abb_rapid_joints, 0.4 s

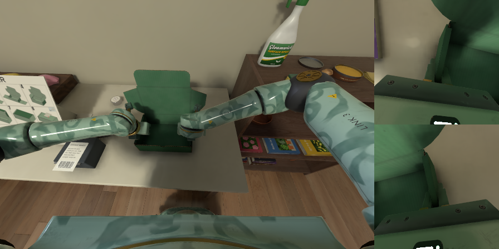R joints 93 11 -117 103 -155 84 86, 479 -20 805, 44 -2 -90, -5 -100 0, 9. L joints 70 51 -89 117 63 -83 -83, 482 210 804, 42 -2 -91, -4 -100 0, 9. Torso joints 289. Base. Head 0 54. Camera 157 -1 1314, 58 0 -81, 0 -100 0
T_ROB_R: MoveAbsJ [93.5,10.6,-117.0,102.5,-154.6,83.9,85.6], vmax, fine, tool0;
T_ROB_R: g_MoveTo 9.3;
T_ROB_L: MoveAbsJ [69.9,51.1,-89.3,117.2,63.1,-83.1,-83.2], vmax, fine, tool0;
T_ROB_L: g_MoveTo 9.3;
Set_torso [289.0];
Set_base [0.0,0.0,0.0];
Set_head [0.1,54.3];

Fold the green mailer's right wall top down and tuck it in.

T_ROB_R: MoveAbsJ [93.0,9.7,-118.2,102.7,-158.2,84.9,88.3], vmax, fine, tool0;
T_ROB_R: g_MoveTo 26.3;
T_ROB_L: MoveAbsJ [69.5,51.5,-89.3,116.9,61.9,-82.1,-83.7], vmax, fine, tool0;
T_ROB_L: g_MoveTo 26.2;
Set_head [0.3,54.3];
